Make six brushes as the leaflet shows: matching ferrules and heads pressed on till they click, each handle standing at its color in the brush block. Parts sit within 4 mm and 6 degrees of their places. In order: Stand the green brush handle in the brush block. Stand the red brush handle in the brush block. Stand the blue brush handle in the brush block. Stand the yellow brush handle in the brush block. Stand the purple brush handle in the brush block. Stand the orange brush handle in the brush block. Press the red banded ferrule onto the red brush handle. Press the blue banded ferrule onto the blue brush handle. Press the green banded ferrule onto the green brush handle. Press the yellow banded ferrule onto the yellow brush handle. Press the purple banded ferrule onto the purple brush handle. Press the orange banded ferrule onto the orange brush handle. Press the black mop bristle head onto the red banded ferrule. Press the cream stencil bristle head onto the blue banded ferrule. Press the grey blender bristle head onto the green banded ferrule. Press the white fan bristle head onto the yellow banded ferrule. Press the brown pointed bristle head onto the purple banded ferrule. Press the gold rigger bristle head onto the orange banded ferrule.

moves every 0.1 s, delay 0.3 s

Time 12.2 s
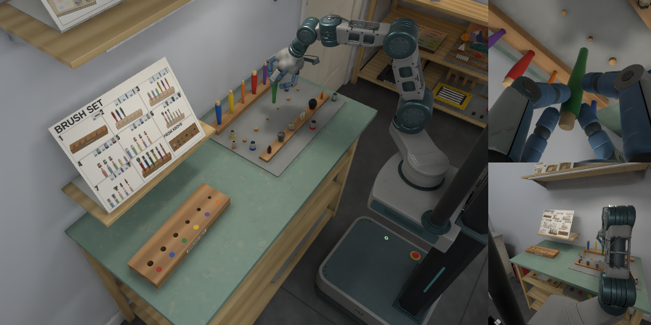C550 R529742559465592519440493420015t500488657i530500657m500523657r469500657e619672522

R483498458500494500500
R485499458500495500500
R484499458500495500500
R483499459500494500500
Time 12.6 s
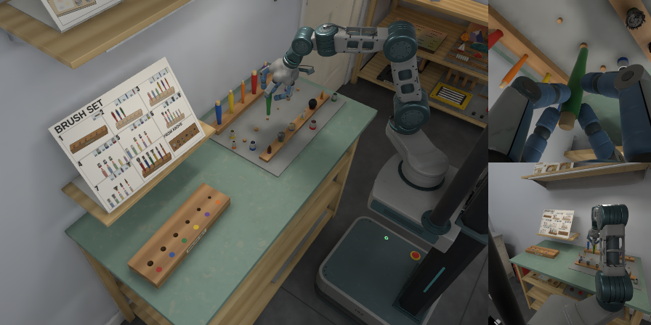C550 R522742541464592515447493416015t500488657i530500657m500523657r469500657e615672517

R482499460500494500500
R483500459500495500500
R483501458500495501500
R483500458500494501500
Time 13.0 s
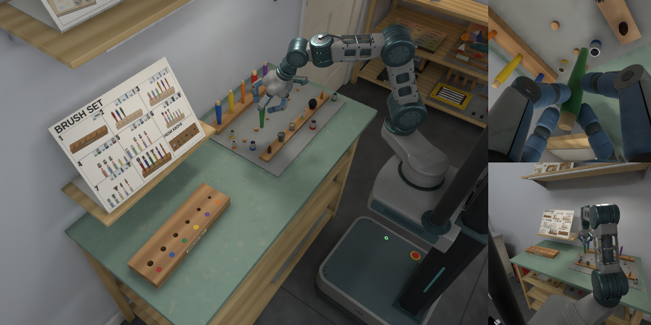C550 R515741523463592512454493412015t500488657i530500657m500523657r469500657e610672511

R484498459500494500500
R485498461500495500500
R486498463500495500500
R487499465500495500500e486507486
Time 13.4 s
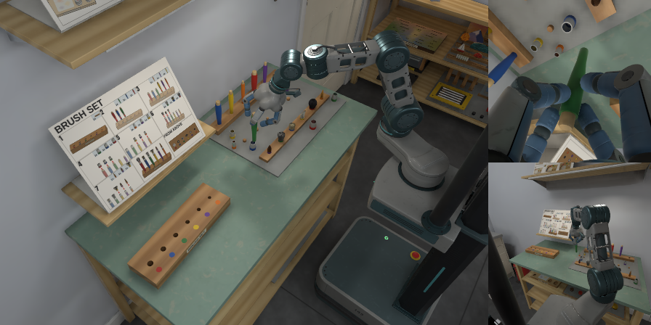C550 R508741505461592509461493408015t500488657i530500657m500523657r469500657e604673504

R489499470500496501500
R492501476500497500500
R494500484
R496500491500499500500
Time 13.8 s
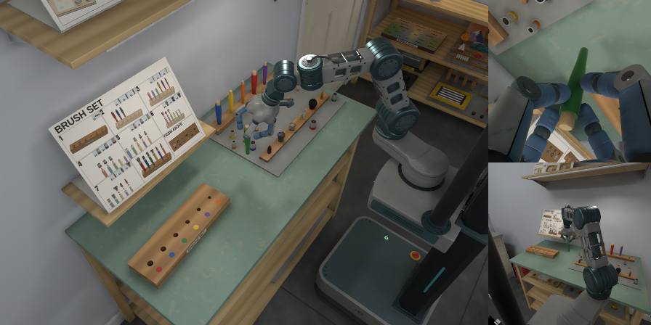C550 R502741490461592507468493406015t500488657i530500657m500523657r469500657e598675498

hold
hold
hold
hold
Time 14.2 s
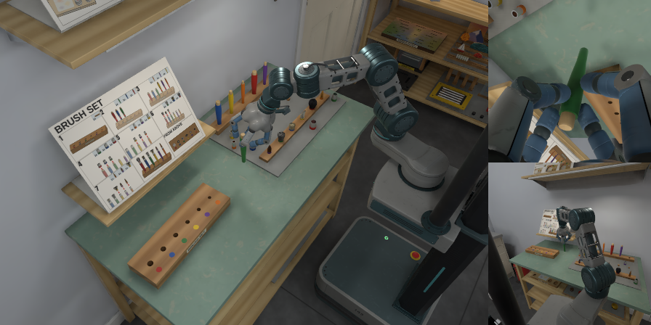C550 R500741483461592506470493405015t500488657i530500657m500523657r469500657e595676496

hold
R500499501
B500500501
B500500502
R501500501 B500500503
R501500502 B500500504
R500500503500501500500 B500500504
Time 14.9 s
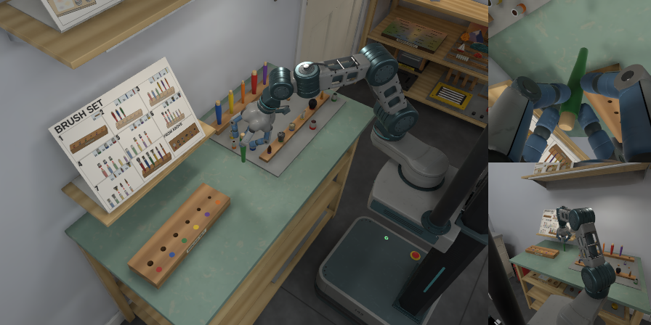C550 R500741483461592506470493405015t500488657i530500657m500523657r469500657e595676496

R500500503 B500500505
R501500504 B500500505
R501500505500501500500 B500500506
R501499506 B500500506
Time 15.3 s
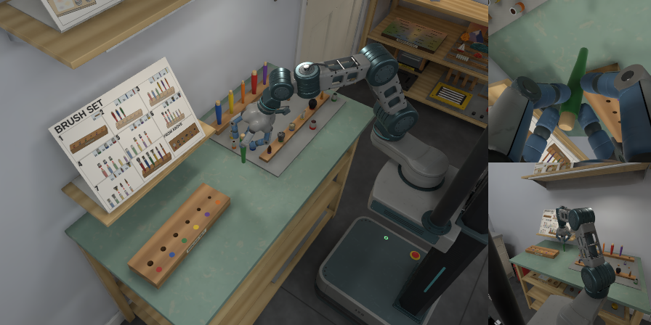C550 R500741483461592506471493405015t500488657i530500657m500523657r469500657e595676495

R501500507500501500500 B500500507
R501500508500501500500 B500500507
R501500508500502500500 B500500508
R501500508 B500500508
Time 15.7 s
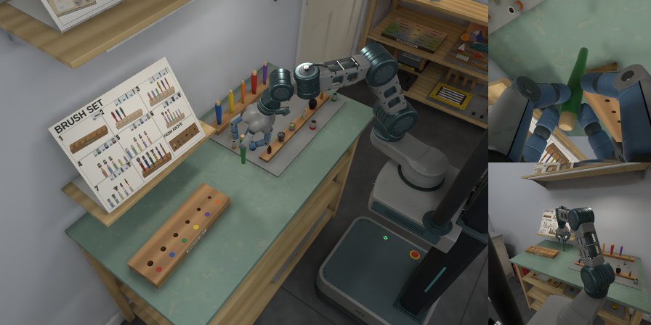C550 R500741482461592505471493404015t500488657i530500657m500523657r469500657e595676495

R501500509500502500500 B500500509
R501500510 B500500510
R501500510500502500500 B500500510
R502500511500502500500 B500500510
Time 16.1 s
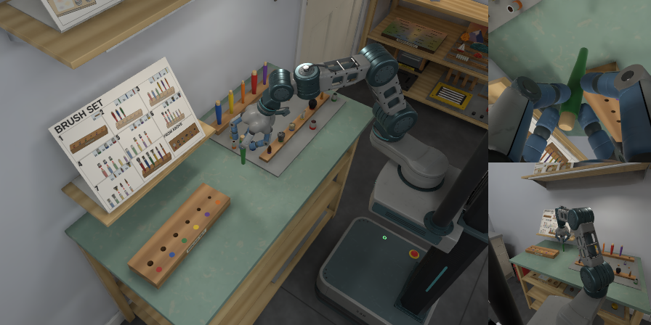C550 R500741481461592505472493404015t500488657i530500657m500523657r469500657e595675494

R502500513500502500500 B500500511
R502499512500502500500 B500500512
R501499511500502500500 B500500512
R502500513500502500500 B500500513
